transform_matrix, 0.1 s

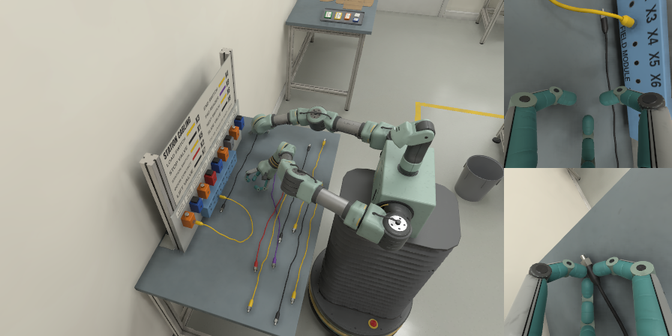R 724 -460 11, 27 -62 -73, -29 67 -68, 13, tips 0 -11 133, 15 8 132, -15 8 132. L 628 -55 34, 59 33 -73, 64 36 68, 37, tips 0 27 132, 23 -13 133, -23 -13 132. Base. Camera 265 911 1299, 23 -62 -75, -95 -31 -3
right matrix: -0.917 -0.290 0.274 0.724 -0.399 0.672 -0.623 -0.460 -0.003 -0.681 -0.732 0.011; gripper: 0.013; thumb: 0.000 -0.011 0.133; index: 0.015 0.008 0.132; middle: -0.015 0.008 0.132
left matrix: -0.488 0.641 0.593 0.628 0.873 0.356 0.334 -0.055 0.003 0.680 -0.733 0.034; gripper: 0.037; thumb: 0.000 0.027 0.132; index: 0.023 -0.013 0.133; middle: -0.023 -0.013 0.132
base: 0.000 0.000 0.000

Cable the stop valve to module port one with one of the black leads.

right matrix: -0.917 -0.291 0.274 0.723 -0.399 0.673 -0.623 -0.460 -0.003 -0.681 -0.733 0.007; gripper: 0.000; thumb: 0.000 -0.008 0.130; index: 0.010 0.005 0.129; middle: -0.010 0.006 0.129
left matrix: -0.488 0.641 0.592 0.629 0.873 0.356 0.334 -0.056 0.003 0.680 -0.733 0.033; index: 0.023 -0.013 0.132
